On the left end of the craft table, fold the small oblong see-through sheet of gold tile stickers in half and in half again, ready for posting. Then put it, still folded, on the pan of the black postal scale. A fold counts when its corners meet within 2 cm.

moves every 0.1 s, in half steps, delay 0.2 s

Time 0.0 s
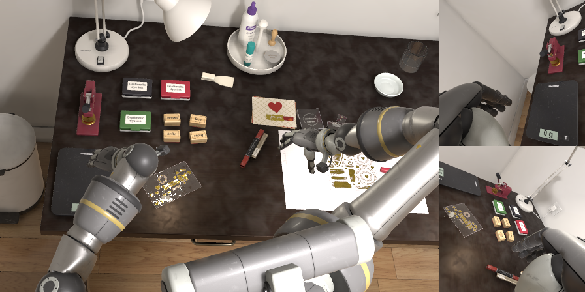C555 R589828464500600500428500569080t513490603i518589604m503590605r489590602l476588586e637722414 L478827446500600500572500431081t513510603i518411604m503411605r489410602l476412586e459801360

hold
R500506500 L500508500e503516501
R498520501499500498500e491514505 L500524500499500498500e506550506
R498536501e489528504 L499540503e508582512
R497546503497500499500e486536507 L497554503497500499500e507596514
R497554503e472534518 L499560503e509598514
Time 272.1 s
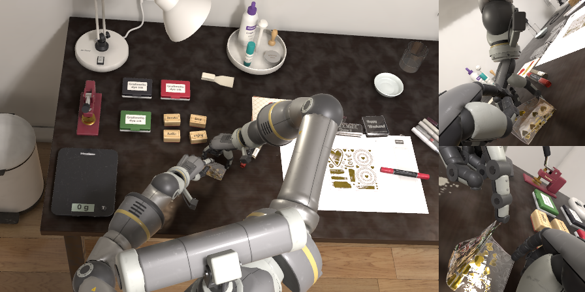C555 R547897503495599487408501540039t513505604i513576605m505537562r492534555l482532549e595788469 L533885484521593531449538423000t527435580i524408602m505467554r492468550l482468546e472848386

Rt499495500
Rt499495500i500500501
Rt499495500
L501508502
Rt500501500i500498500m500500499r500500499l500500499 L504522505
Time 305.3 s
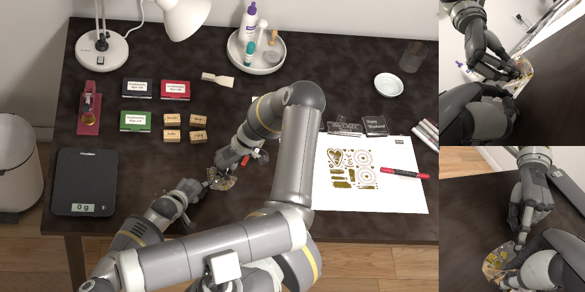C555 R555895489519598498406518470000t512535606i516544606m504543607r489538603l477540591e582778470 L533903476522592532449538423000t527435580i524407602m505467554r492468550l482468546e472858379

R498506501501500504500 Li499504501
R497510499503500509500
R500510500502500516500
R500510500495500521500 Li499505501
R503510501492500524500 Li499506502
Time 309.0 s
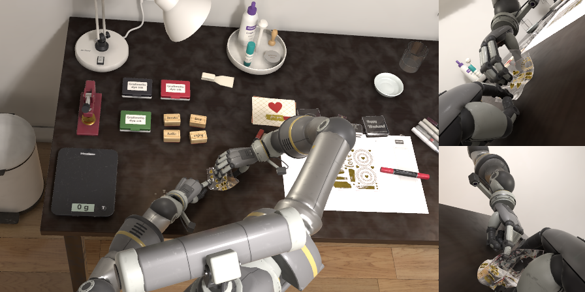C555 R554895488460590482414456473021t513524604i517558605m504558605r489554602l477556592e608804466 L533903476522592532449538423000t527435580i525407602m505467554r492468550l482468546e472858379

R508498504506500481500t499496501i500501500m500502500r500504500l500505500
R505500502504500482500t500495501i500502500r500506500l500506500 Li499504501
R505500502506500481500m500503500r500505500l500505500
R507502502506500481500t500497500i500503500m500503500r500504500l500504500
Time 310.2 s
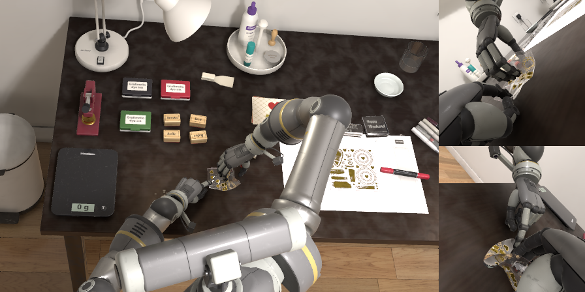C555 R559895490505600496405504470034t513516604i517563605m504562606r489563602l476564592e597784468 L533903476521592532449538423000t527435580i524407602m505467554r492468550l482468546e472858379

R506504504509500471500t500499500i501500500m500501500r500501500l500501500
R507506502507500478500i500499500
R507506502505500483500
R505508502503500490500
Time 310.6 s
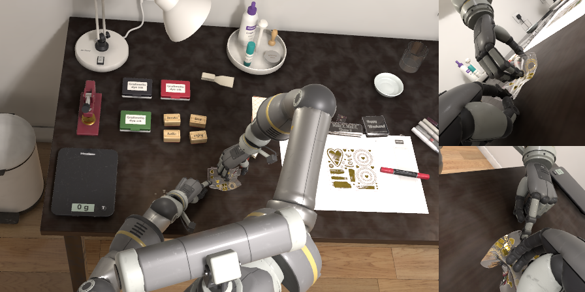C555 R561895490522598501407521470036t512516604i518566605m504564605r489564602l477565592e587778469 L533903476522592532449538423000t527435580i524407602m505467554r492468550l482468546e472858379

R503510501i500496500
R504508501501500497500i500496500
Ri500495500 Li499506502
hold
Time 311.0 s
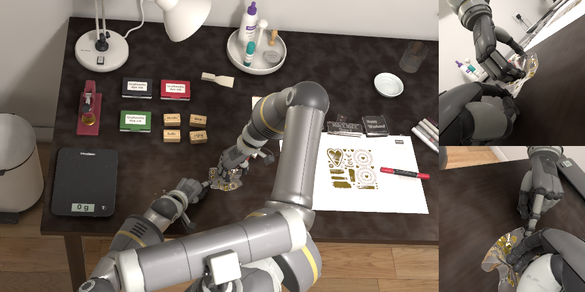C555 R561896491526596502408526471036t512515604i518566605m504563605r489564602l477565592e584778469 L533903476521592532449538423000t527435580i524407602m505467554r492468550l482468546e472858379

hold
Ri500495500
hold
Rm500501500 L499500503
Rm500502500 L501496502
Ri499495500 L505494502i499506502
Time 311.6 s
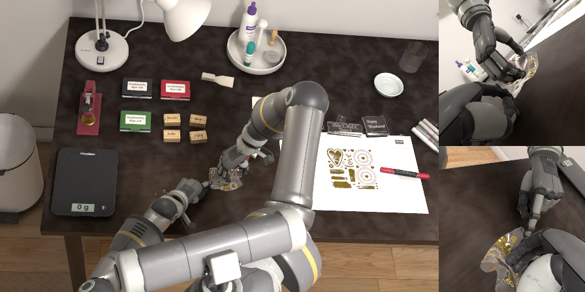C555 R561896491526596503408526471035t512515604i518564605m504563605r489564602l477565592e584778469 L533903476521592531449538423000t527435580i524407602m505467554r492468550l482468546e472858379

L508494506i499504501
Ri500499500 L513496508
Ri500501500m499503501 L516498509i500499499
Ri500502500m499504501 L518500509i501497499
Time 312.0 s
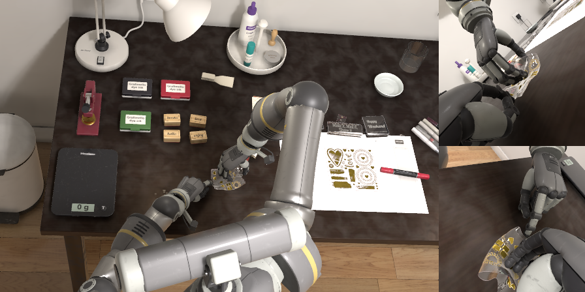C555 R562896491527596503408526471032t512515604i517559605m503562604r489564602l477565592e584778469 L535902477521593531449538423000t527435580i523414604m505467554r492468550l482468546e474858380

Rm500504502 L516502509i501497499e515492512
Ri500503500r501500500 L512504509i501497499
Ri500503500m500504502 L508504506i500497499
Ri500504500m500505502
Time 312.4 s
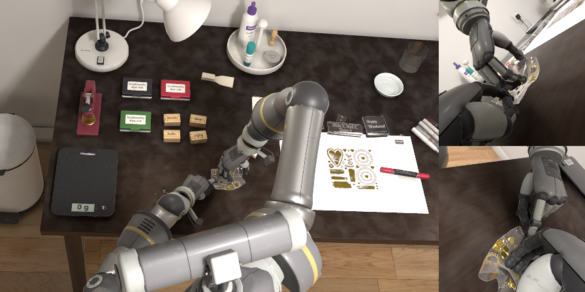C555 R562896491527596503408526471033t512515604i517561605m503562605r489564602l477565592e584778469 L538902479521593531449538423000t527435580i524410602m505467554r492468550l482468546e477856382

Li500498500
Rr499500500
Ri501504501 L500502500
R500506500m500506502
R497506499498496501500 L497502499
R493506498498492501500 L494502496
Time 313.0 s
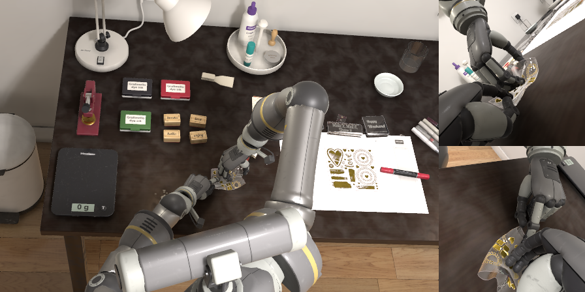C555 R562896491527596503408526471034t512515604i518562605m504563605r489564602l477565592e584777469 L539903479521593531449538423000t527435580i524407602m505467554r492468550l482468546e477857382

R490506495500488500500 L491500493i500501500
R487506494499484498500i500505500 L488500489
R485506493499480498500m499507502 L487500488
R481506494500478500500 L485502486
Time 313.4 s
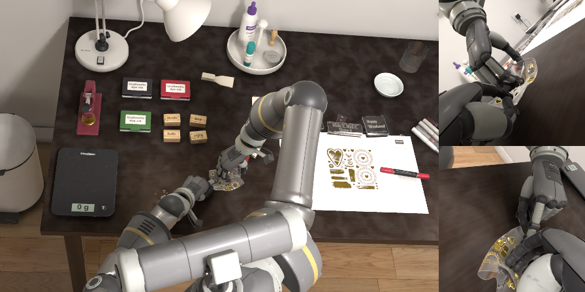C555 R559896490526596505412526461035t512515604i518563605m504563605r489564602l477565592e582778469 L537902476521593531449538423000t527435580i524408602m505467554r492468550l482468546e475857380

R480506492498478501500 L486502486
R481506494498480501500i501504501 L486502486
R481506494500480500500 L487500488
R483506493499480498500m499507502 L487500488
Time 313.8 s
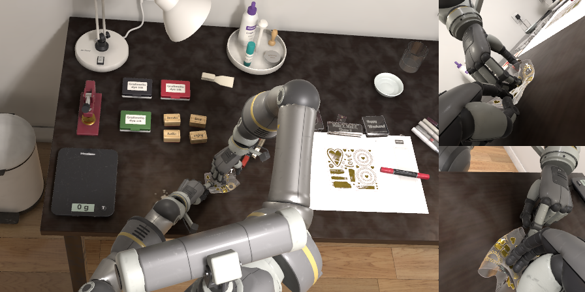C555 R556896489525596509418526449035t512515604i517564605m503563605r489564602l477565592e578778470 L534903474521593531449538423000t527435580i524408602m505467554r492468550l482468546e471859377

R485506493499482498500 L490502489
R487506494500486500500m499507502 L491502493
R490506495498490501500e482504502 L494502494
Rm500507502 L497500497
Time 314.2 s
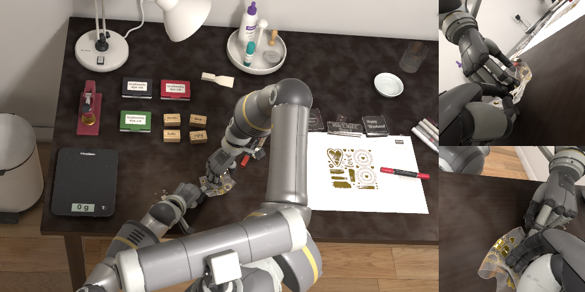C555 R552896488524596512425526439035t512515604i518564606m503563605r489564602l477565592e574778470 L532903471521593531449538423000t527435580i524408602m505467554r492468550l482468546e469860375

R497508499499498498500
hold
Rm500508502
L498502501
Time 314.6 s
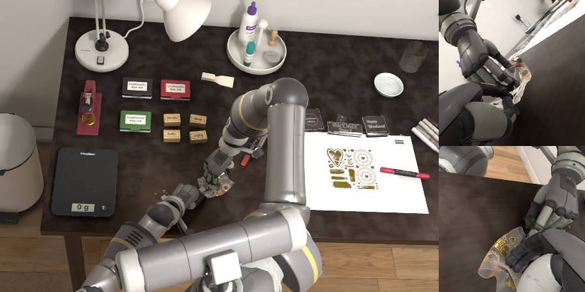C555 R552896488524596512427526437035t512515604i518564606m504563605r489564602l477565592e572778470 L531903470521593531449538423000t527435580i524408602m505467554r492468550l482468546e468860374

hold
L500504500
R499506498i500503500 L500506500
R499502498 L501506502
R502500499
R507498502m499508501 L500504500
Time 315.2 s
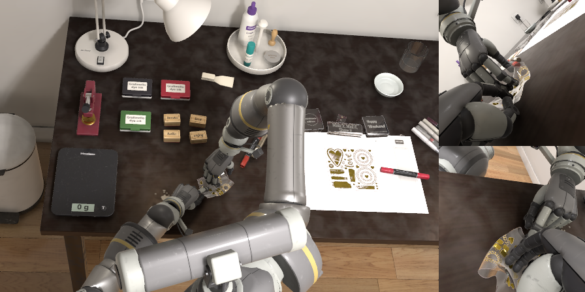C555 R552895488524596512427526437035t512515604i518564606m504563605r489564602l477565592e572777470 L531903470521593531449538423000t527435580i524407602m505467554r492468550l482468546e468860374

R512498504i500498500
R516500509
R519500510i500497500m500502500 Li500502501
R519502512m500498500
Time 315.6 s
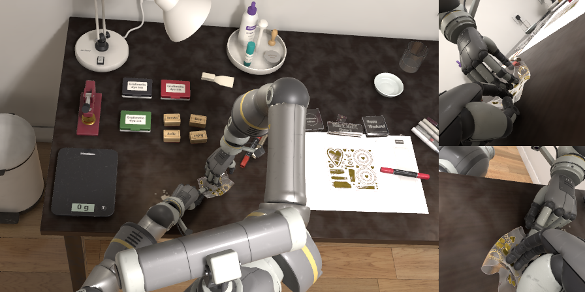C555 R554895489524596512427526437040t512515604i518565606m503571606r489564602l477565592e573777470 L531903470521593531449538423000t527435580i524406601m505467554r492468550l482468546e468860374

R519504512i499498500m501496500
R516506509i499497499m501495499 Li499504502
R511508507m501495499 Li499505502
R506508504m500496499
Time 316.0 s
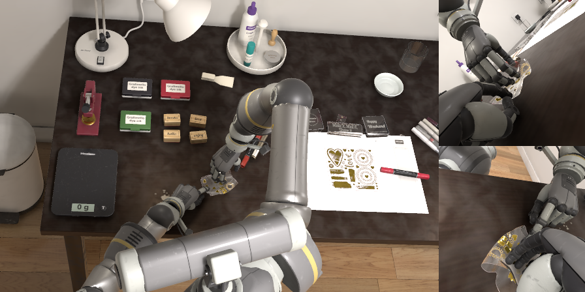C555 R557895491524596512427526437038t512515604i518565606m503569606r489564602l477565592e576778470 L531903471521593531449538423000t527435580i525406601m505467554r492468550l482468546e468860374

R503510501i500499500m500496500 Li499506502
R500508500 L498498501
Ri500502501 L501494502
Ri500503501 L509494507
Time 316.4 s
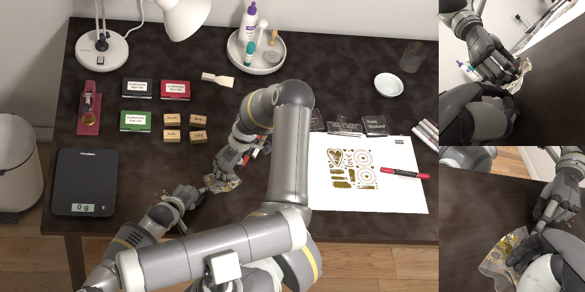C555 R558896491524596512427526437034t512515604i517560604m503563605r489564602l477565592e576779470 L531903470521593531449538423000t527435580i524408602m505467554r492468550l482468546e468860374

Ri500504501 L515496512i500501500
Ri500505501 L518498515i500498499
Ri500506501 L520500514i500497499
L519502512
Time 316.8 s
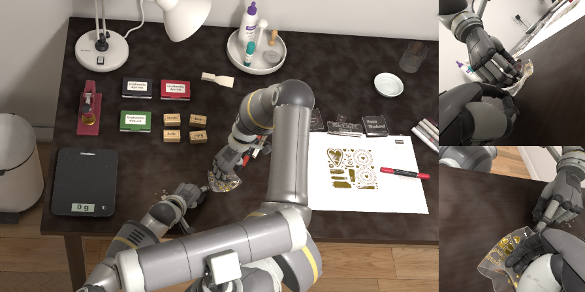C555 R558896491524596512427526437033t512515604i517560605m503563605r489564602l477565592e576779470 L533902472521593531449538423000t527435580i524411603m505467554r492468550l482468546e471859376

Ri500507501 L516504509
L511506507
Ri501507501m501501500 L506508504i501499500
Ri501507501 L501508502
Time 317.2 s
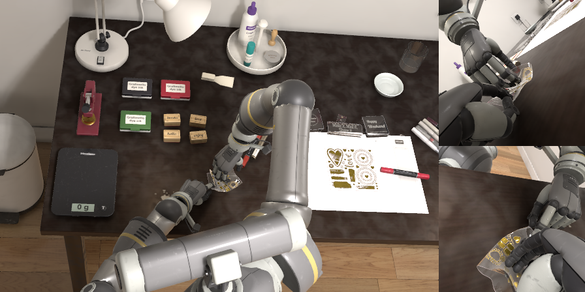C555 R558896491524596512427526437034t512515604i517561605m503563605r489564602l477565592e576779470 L537903474521593531449538423000t527435580i524408602m505467554r492468550l482468546e474859378

Ri501508501
Rm500501501
hold
Ri500508500 Li500502500
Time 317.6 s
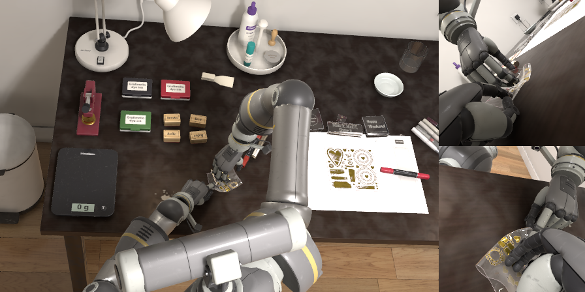C555 R558896492524596512427526437035t512515604i518563605m504563605r489564602l477565592e576779470 L537903475521593531449538423000t527435580i524406601m505467554r492468550l482468546e475860378

L501504502
R500504500500500500500
R503496501497500503500m499501501
R503486501494502506500
R503480501493510509500i500502500
R503480501493520511500i500496500m500500499 Li500503501
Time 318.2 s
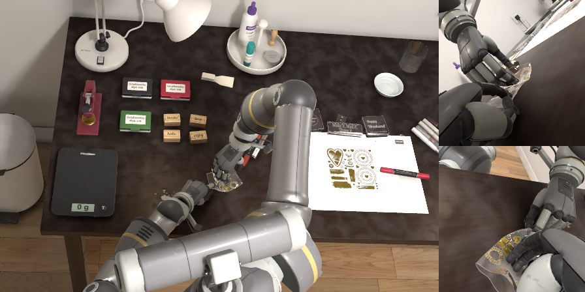C555 R559894492521597510426522437039t512515604i518570606m503564606r489564602l477565592e578778470 L537904475522592531449538423000t527435580i524406601m505467554r492468550l482468546e475860378

R503486501496528508500i500494500m500499499
R501492497498532505500
R499494498498534505500 Li500503502
R500496500496536506500 Li500504502
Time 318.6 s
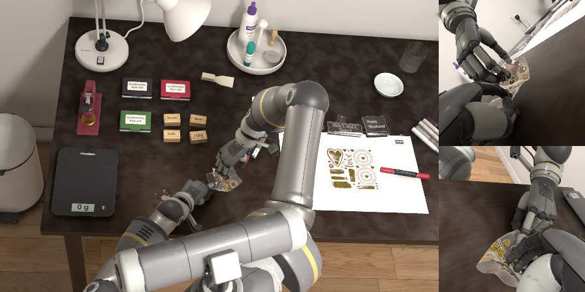C555 R559891491516599503414516452036t512515604i518565606m503564605r489564602l477565592e585777469 L537904475521593531449538423000t527435580i524406601m505467554r492468550l482468546e475860378

R497496499498534505500
R499496498498534505500 Li500505502
R500496500498536505500
R502498499498536505500 L500504500
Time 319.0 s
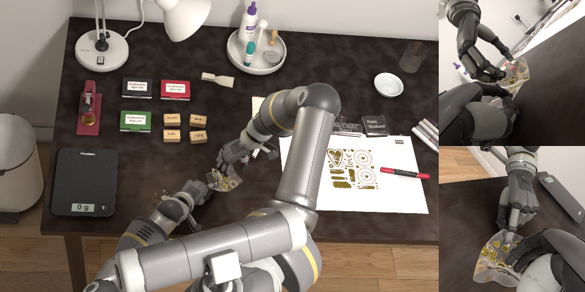C555 R559890491512599497403511477036t512515604i518564606m503563605r489564602l477565592e592776467 L537903475521592532449538423000t527435580i525406602m505467554r492468550l482468546e475860378

R500498500496536508500
R500498500496536508500
R499498498498536505500
R499498498498536505500 Li499505502
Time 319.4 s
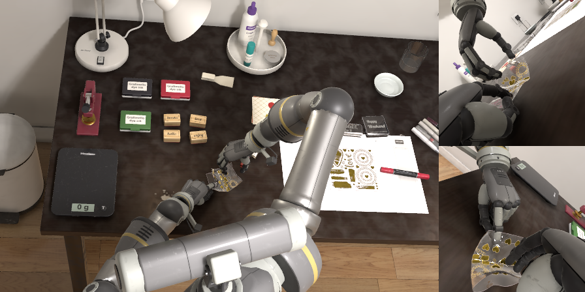C555 R558889491505600492400506508036t512515604i518564606m503563605r489564602l477565592e600777464 L537903475521592532449538423000t527435580i525407602m505467554r492468550l482468546e475860378

R500500500498536505500
R500500500499536504500
R499500498499538504500
R499500498499538503500 Li500505501
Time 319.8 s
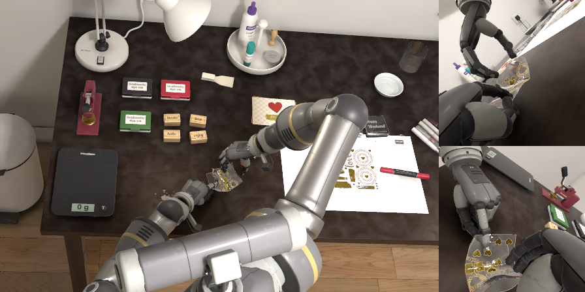C555 R558889490499599490405503532036t512515604i518564606m503563605r489564602l477565592e608778461 L537903475522592532449538423000t527435580i524407602m505467554r492468550l482468546e475860378

R500500500499538503500
R500500500499538504500
R499500498499536504500 Li499506502
R499500498497534503500
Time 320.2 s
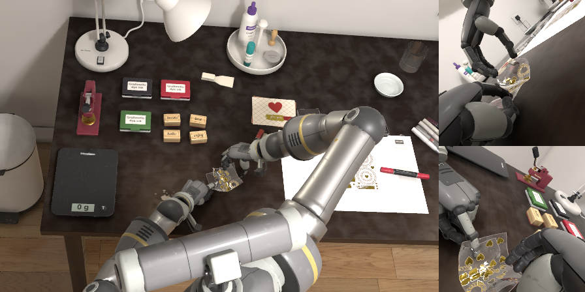C555 R558889490493599490421500561036t512515604i518564606m503563605r489564602l477565592e620784455 L537903475522592532449538423000t527435580i524407601m505467554r492468550l482468546e475860378

R497502499496536501500
R498502501498536501500
R498500501499536503500
R500500500499532503500 Li500506502
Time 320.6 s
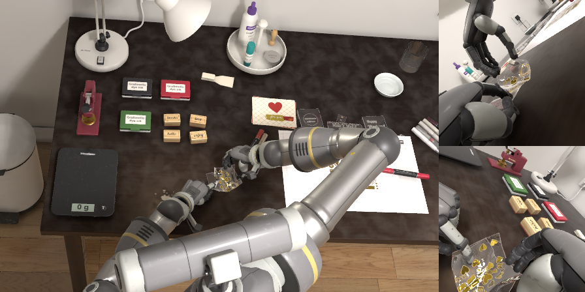C555 R558889489489599490438501578036t512515604i518564606m503563605r489564602l477565592e629792450 L537903475522592532449538423000t527435580i524407601m505467554r492468550l482468546e475860378

R498500501501518502500
hold
R500500500
Rt501499500 Li499506503
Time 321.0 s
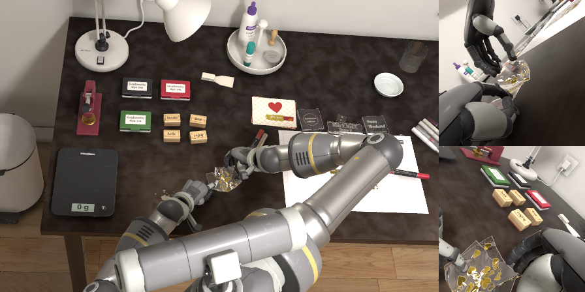C555 R557889490487599492451500587036t512515604i518564606m503563605r489564602l477565592e630794449 L537903475522592532449538423000t527435580i524407602m505467554r492468550l482468546e475860378

hold
hold
R499494503 Li500505502
R497486503
R494478500
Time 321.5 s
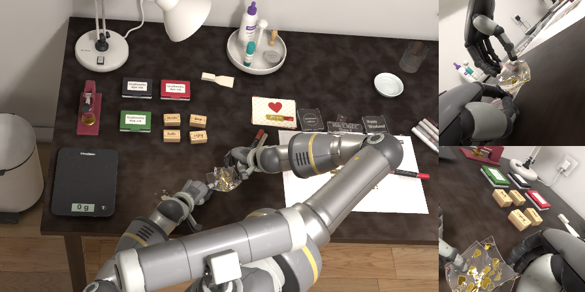C555 R557888490487599492450500587036t513515604i518564606m503563605r489564602l477565592e630794448 L537903475522592532449538423000t527435580i524408603m505467554r492468550l482468546e475860378

R495474498
R497484499t500501500
hold
Li499506501
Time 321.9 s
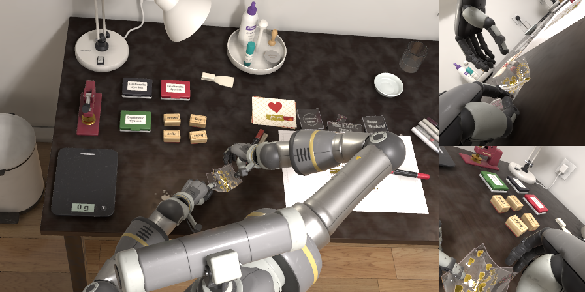C555 R556883489487599492450500587036t513515604i518564606m503563605r489564602l477565592e630791447 L537903475522592532449539423000t527435580i524408602m505467554r492468550l482468546e475860378

hold
Li500505501
Rt499499500i499502500m500499500 Li499506501
Rt499492501i498509501m501488493r501493498l501498500
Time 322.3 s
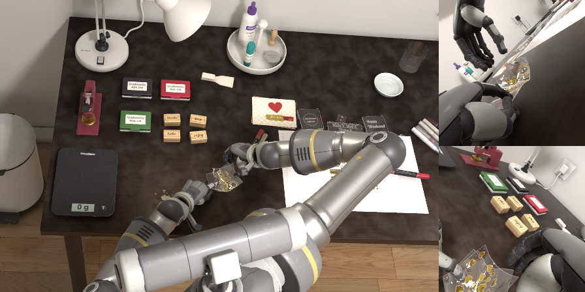C555 R556883489487599492450500587036t513515604i518564606m503563605r489564602l477565592e630791447 L537903475522592532449538423000t527435580i524408602m505467554r492468550l482468546e475860378

Rt500483501i497518500m501479480r501480487l503484496
Rt500478499i496519499m502476467r502470467l505471482 Li499508502
Rt500482498i496515497m502487468r502479461l505471464 Li500507502
Ri498508498m501495479r501491470l501485466
Rl501497478
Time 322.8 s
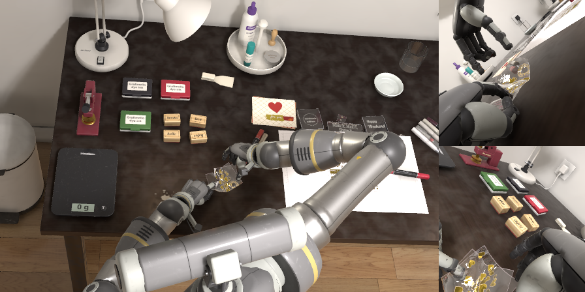C555 R556883489487599492450500587052t513496605i514584605m505539578r491537578l481541580e630791447 L538903475522592532449538423000t527435580i524408601m505467554r492468550l482468546e475860378

Rm500499496r500500495l501500493
Ri500499500r500500497l501500497
R499500498497500503500t500504501i500495501m500500499 Li499506503
R499502496494500508500t500505501l500501499
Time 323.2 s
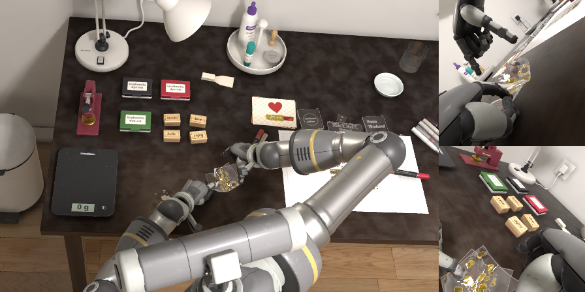C555 R556883489487599492450500587060t512490603i513589604m505537563r491533557l482532552e630791447 L537903475522592532449538423000t527435580i524409601m505467554r492468550l482468546e475860378

R499504496493500511500t500508501i500494501 Li499507503
R499506496493500511500t500509500i500493500 Li500505502
R499508496493500511500t500510500i500490500
R499508496494500513500t500510500i500490500
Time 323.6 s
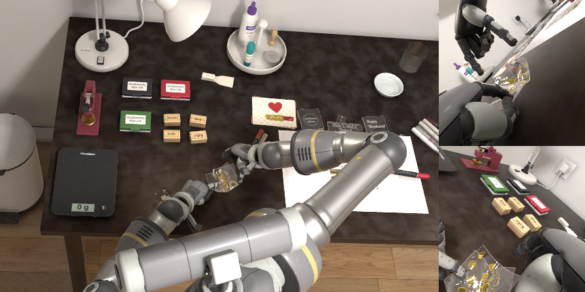C555 R556884488480597487450501587047t513498605i513580605m505537562r492533555l482533550e631791447 L537903475522592532449539423000t527435580i524409602m505467554r492468550l482468546e475860378

R499508498493500511500t500511500i500490500
R499508498494500508500t500511500i500489500 Li500504502
R499508498494500508500t500501500i500498500
R499508498494500508500t500501500i500498500m500500499r500501499l500500499 Li500504501
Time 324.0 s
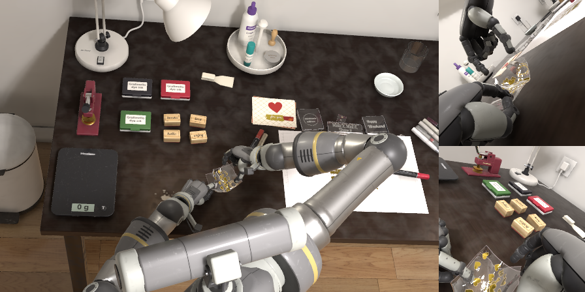C555 R555885487473595483450501587030t513509605i513569605m505537562r492533555l482533550e631792447 L537903475522592532449539423000t527435580i524408602m505467554r492468550l482468546e475860378

R500510500496500508500t500499500i500498500m500500501r500501500l500500499
R501514502496500508500t500504500i500495500m500500501l501500500
R501516502496500508500t500505500m500500501r500500501
R500518500498500505500t500505500
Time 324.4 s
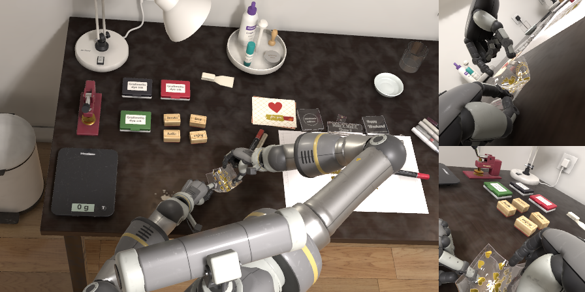C555 R555887487467592480450501587026t513512605i513564605m505537563r492534555l482533550e631795447 L537903475522592532449538423000t527435580i524408602m505467554r492468550l482468546e475860378

R501518502497500503500i500497500m500500499 Li499505502
R503518501497502503500i500497500m500500498r500500499l500500499
R503520501497502503500
R501518504498500505500t500499500i500501500m500500499
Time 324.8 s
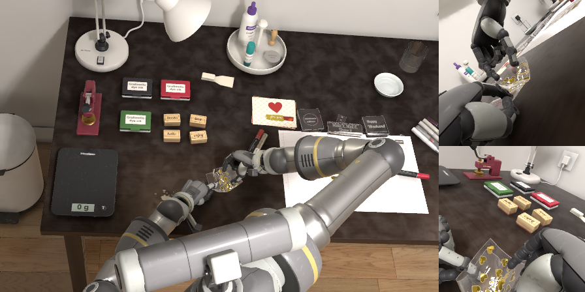C555 R555892487463590478451501587019t513517605i513560605m505537562r492534555l483533550e632799447 L537903475522592532449538423000t527435580i524407602m505467554r492468550l482468546e475860378

R504520505t500498500i500504500m500500501r500500501l500500501
R506518506499500503500l500500501
R508516504499500503500
R506514504 Li500505501
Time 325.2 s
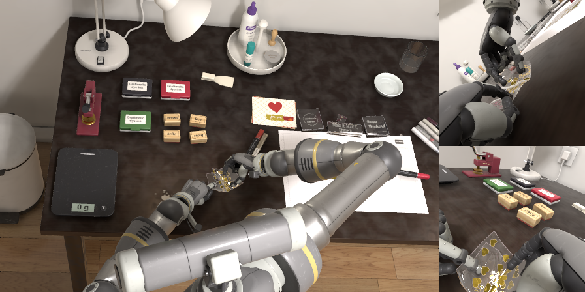C555 R556895488461589477451501587021t513516605i513562605m505537562r492534555l482533550e632802448 L537903475522592532449538423000t527435580i524408602m505467554r492468550l482468546e475860378

R503512503
R501510502
R502510499i499501500
hold
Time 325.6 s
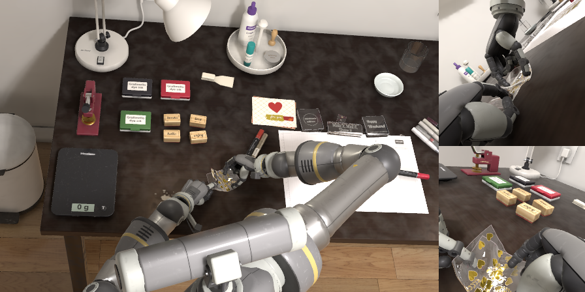C555 R557897489459588477450500587022t514514605i513563605m505537562r492534556l482533550e632804448 L537903475522592532449538423000t527435580i524408602m505467554r492468550l482468546e475859378

Rt498501500
R501510502 Li499506502
Ri498500500
R501506502503500501500t497500500
R503500501505500502500t497499500i498502500
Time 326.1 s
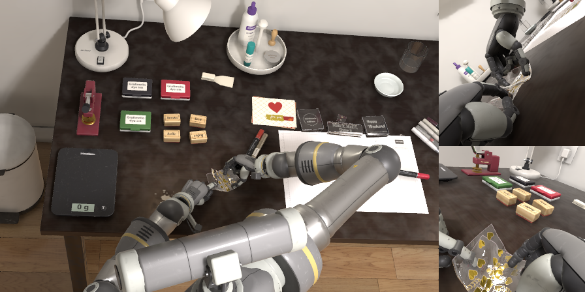C555 R557897488459588477450500587022t514515604i513564605m505537562r492534556l482533550e632804448 L537903475522592532449538423000t527435580i524407601m505467554r492468550l482468546e475860378

R503498503505502502500t497498500
R504498505505502502500t496498500
R506500506t496496500i500503500
R507502508t496496500i501502500 Li500507503
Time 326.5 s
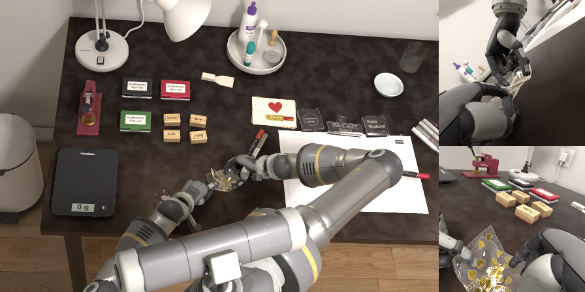C555 R557897489458588480451496587024t514514604i512565605m505537562r492534556l482533550e634807445 L537903475522592532449538423000t527435580i524408602m505467554r492468550l482468546e475860378

R505506507t496496500
R503512503 Li500506502
R503514501 L498502501
L497498499
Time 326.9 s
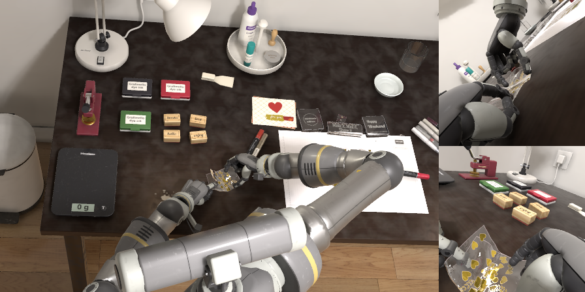C555 R558897490457588480451495587028t514511604i513567605m505537562r492534556l482533550e634807445 L537903475522592532449538423000t527435580i524408602m505467554r492468550l482468546e475859378

Rt494499500 L490496497
Rt493499500 L483496493i499503501
L476498492i499501501
Rt492499501 L471500491
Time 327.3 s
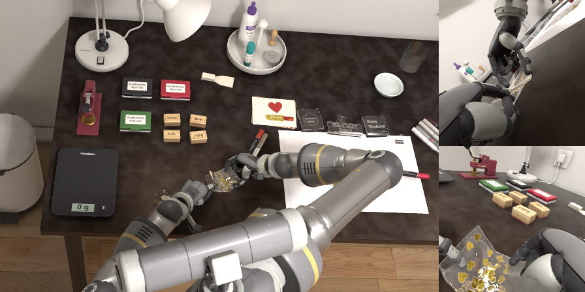C555 R558897490457588479451497587028t515511604i513567605m505537562r492534556l482533550e633807446 L536902473521593531449538423000t527435580i524412603m505467554r492468550l482468546e473860377

L469502490i500497499
Rt491499501 L471502489i501496498
L480502492e478494493
R506514498504500499500t496502500i500498500 L491500499
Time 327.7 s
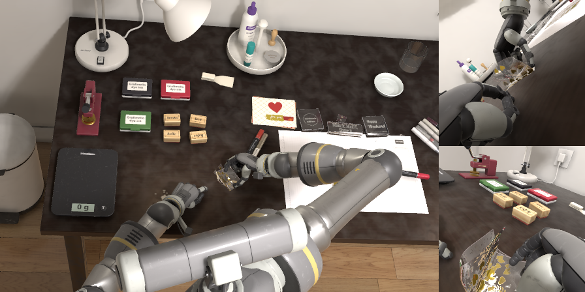C555 R557897490457588479451496587030t513509604i513567605m505537562r492534556l482533550e633807446 L529902470521593531449538423000t527435580i524409602m505467554r492468550l482468546e467860374

R508514497t499504500i500497500m500500499r500500498l500500499
Rm500500498l500500498
Rt499505500i500498500r500500498
Rm500500498
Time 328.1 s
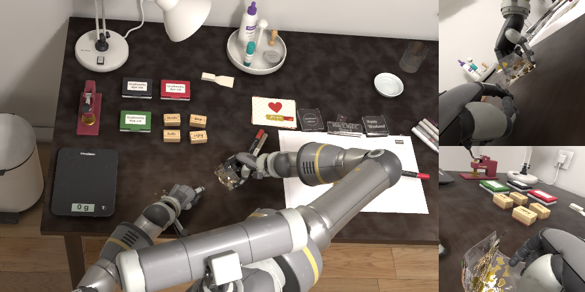C555 R557897491457588480450496587030t514508604i513565605m505537561r492534554l482533549e633807446 L528902470521593531449538423000t527435580i525408602m505467554r492468550l482468546e466859373

Rr500500499
L499502504
hold
Rm500500501
R503510497r500500501
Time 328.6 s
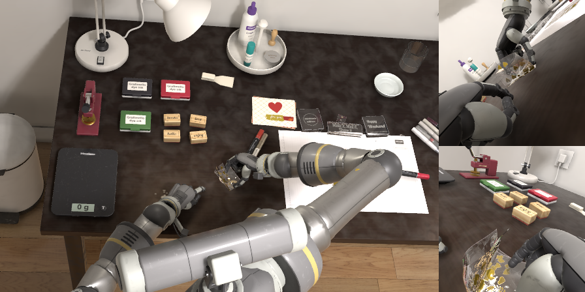C555 R558897490457588479450496587028t516510604i513564605m505537559r492534553l482533548e633807446 L528902470521593531449538423000t527435580i525408602m505467554r492468550l482468546e466859374

hold
Rm500500501l500500501
hold
hold
L512500509
